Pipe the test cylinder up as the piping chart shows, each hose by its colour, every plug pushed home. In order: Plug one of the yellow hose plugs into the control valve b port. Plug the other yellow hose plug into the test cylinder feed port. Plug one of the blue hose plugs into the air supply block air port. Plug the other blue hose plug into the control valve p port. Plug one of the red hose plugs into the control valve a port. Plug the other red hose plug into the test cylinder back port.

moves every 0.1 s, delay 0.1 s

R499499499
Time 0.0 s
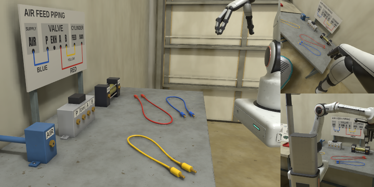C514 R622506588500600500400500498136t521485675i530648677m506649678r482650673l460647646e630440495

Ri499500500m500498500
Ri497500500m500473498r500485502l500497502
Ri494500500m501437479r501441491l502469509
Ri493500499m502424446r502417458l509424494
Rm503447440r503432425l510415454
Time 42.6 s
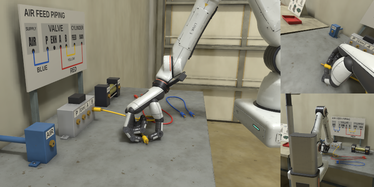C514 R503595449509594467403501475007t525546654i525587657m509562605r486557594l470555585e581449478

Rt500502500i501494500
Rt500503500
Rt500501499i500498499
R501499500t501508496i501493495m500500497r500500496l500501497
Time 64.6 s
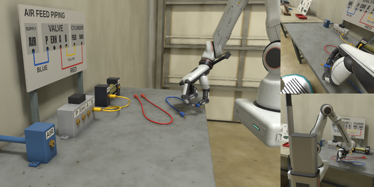C514 R561584515510594468405500470000t525552654i527581656m509564590r486561581l469559573e611443499

R498489497i502485492m500500499r499500499l501501499
hold
hold
hold
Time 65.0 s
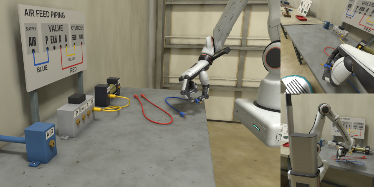C514 R560580514510594467405500470000t524552654i526581656m509564589r485561580l469560572e613441495

R486499491497503494500
R471498482495507488500
R459498475495510484500
R451497471495513482500
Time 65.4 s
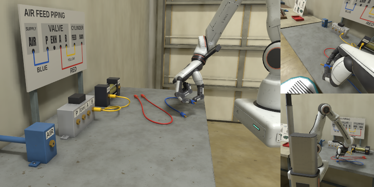C514 R553580509519590461404511476000t524552654i526581656m509563589r485561580l469560572e610441494

R447497467496514482500
R447497466498515483500
R449497467500516486500
R447496466502517488500
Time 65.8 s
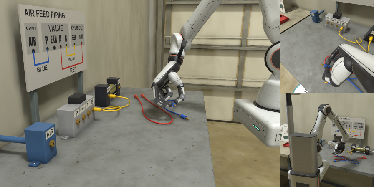C514 R530578494536580451408538495000t524552654i526581656m509563589r485561580l469560572e599443492

R450496463502515490500
R452494459501513492500
R453491456500511494500
R455488456501509495500
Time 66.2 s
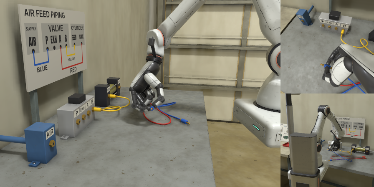C514 R509576477538574445416553513000t524553654i526581656m509563589r485561580l469560572e589446487

R455487454502508495500
R459488452502509495500
R476493450503511491500
R495499451504514487500
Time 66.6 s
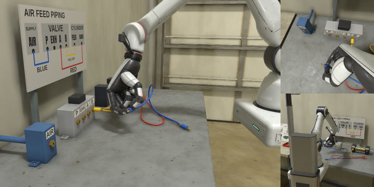C514 R491572459538572443423560524000t524553654i526581656m509563589r485561580l469560572e580450480

R512508460504519484500
R521514471504523483500
R513510473508524486500
R500504470513522490500
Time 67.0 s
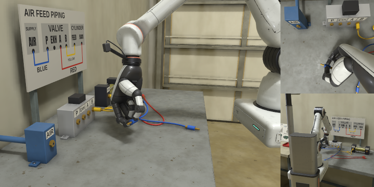C514 R495576440537567436454573550000t524553654i526581656m509563589r485561580l469560572e577451472

R489504471517520495500
R482506476520519501500
R474503472519521506500
R468498465516523511500
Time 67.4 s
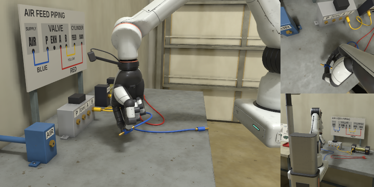C514 R489579430524579444475561575000t524553654i526581656m509563589r485561580l469560572e575454462

R471498463513526511500
R476500465510529509500
R468503480509528511500
R454505495509525514500
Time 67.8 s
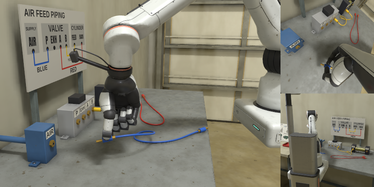C514 R475579415492591459502541591000t524553654i526581656m509563589r485561580l469560572e570461448

R449509503506520513500
R454513504502515509500
R465511505500508505500
R477506505
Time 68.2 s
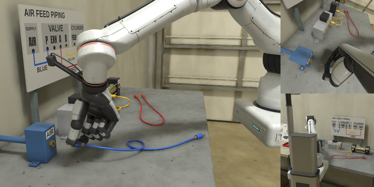C514 R451584415465591476526534590000t524552654i526581656m509563589r485561580l469560572e559476440

R487501505
R492500504
R495499503
R497499502500500501500
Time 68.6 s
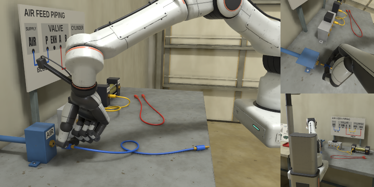C514 R446585416464590476526535590000t524552654i526581656m509563589r485561580l469560572e554483440

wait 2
R501499501
hold
Rt503513494i503486492r500501499
Rt502509497i502490495m500501499l500500499
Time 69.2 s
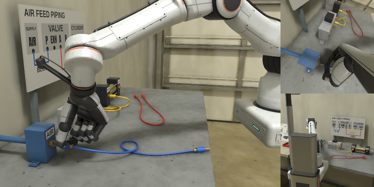C514 R445585416464590476526535590000t524552654i526581656m509563589r485561580l469560572e554484440

Rt501506498i501493497
hold
Rl501500500
R502498502i501493496
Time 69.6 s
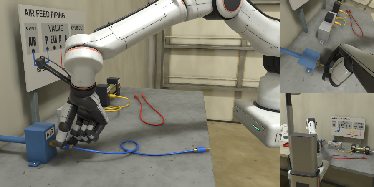C514 R445585416464590476526535590000t525552655i526581656m509564588r485561579l468560572e554484440

hold
Rt501507497
Ri501492496
Rt501508496m500500501
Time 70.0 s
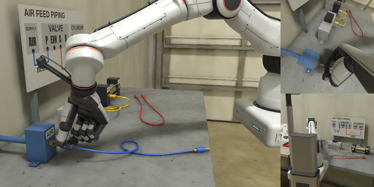C514 R445585417464590476526535590000t525552655i526581656m509564588r485561579l469560572e554483440

Rt502508496i502492495
R500498501t502509496i502491495
hold
R500499501
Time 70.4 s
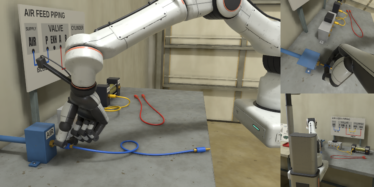C514 R445585417464590476526535590000t525552654i526581656m509564589r485561579l469560572e554483440

R500499501
hold
hold
hold
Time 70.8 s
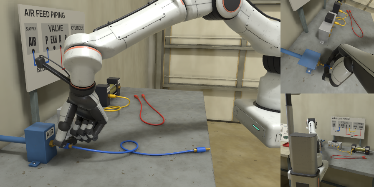C514 R444585417464590476526535590000t525552655i526581656m509564589r485561579l469560572e554484440

R500499502
hold
R499500502
R498499501
R497499502
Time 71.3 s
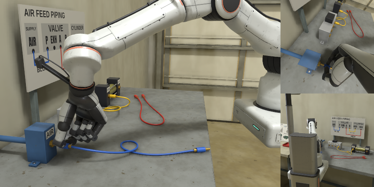C514 R444585417464590476526535590000t525552655i526581656m509564589r485561579l469560572e553484441

R497498502
Rt502510495i502490494
Rt503512495i502488494
R498499501500500500500t503513494i502487493
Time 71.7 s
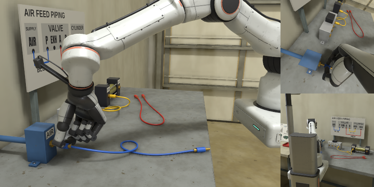C514 R443585417464590476526535590000t524552654i526581656m509564589r485561579l469560572e553485441

Rt503515493i503485492
hold
hold
Rt503514493
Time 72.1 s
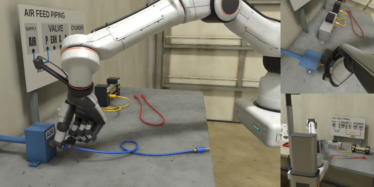C514 R443585417464590476526535590000t524553654i527582656m509564589r485561579l469560572e553486440

R500498501
R503498501
R505497500
R504497499
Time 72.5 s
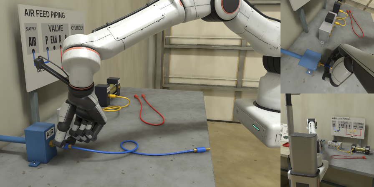C514 R444585417464590476526535590000t525553654i527581656m509564589r485561579l469560572e553485441

R502497499
hold
R500498501
hold
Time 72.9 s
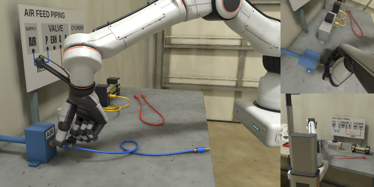C514 R444585417464590476526535590000t525553654i527581656m509564589r485561579l469560572e554484440

hold
hold
hold
hold
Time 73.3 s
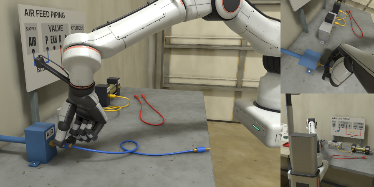C514 R444585417464590476526535590000t525553654i528580656m509564589r485561579l469560572e554484440

R500499501
R499499502
R498499503
R498498502
hold
